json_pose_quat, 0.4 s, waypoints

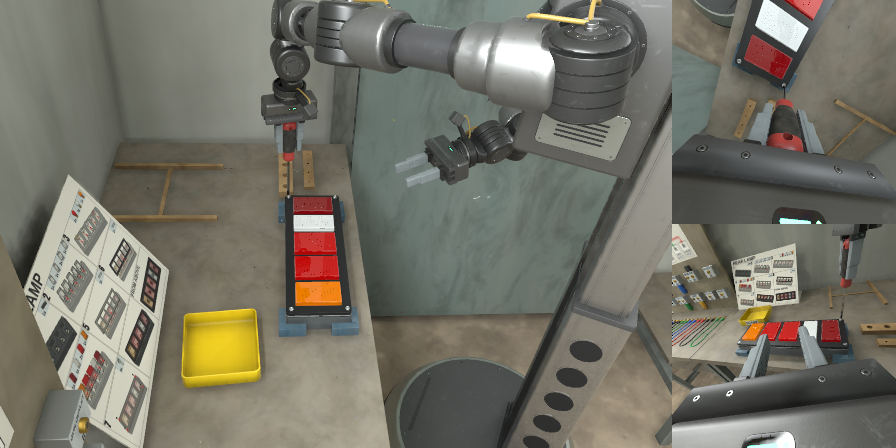R 334 -15 200, 69 69 -21, 71 -71 0, 41. L 600 8 201, 0 0 -100, 74 68 0, 32. Base. Camera 94 1015 967, 27 -70 -66, -91 -40 6
{"right": {"position": [0.334, -0.015, 0.200], "rotation": [0.243, -0.718, -0.296, -0.582], "gripper": 0.041}, "left": {"position": [0.600, 0.008, 0.201], "rotation": [0.000, -0.402, -0.916, -0.001], "gripper": 0.032}, "base": [0.000, 0.000, 0.000]}

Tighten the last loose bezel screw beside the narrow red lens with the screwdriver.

{"right": {"rotation": [0.243, -0.717, -0.296, -0.582]}, "left": {"position": [0.601, 0.009, 0.202], "rotation": [-0.003, 0.021, -1.000, -0.003], "gripper": 0.000}}
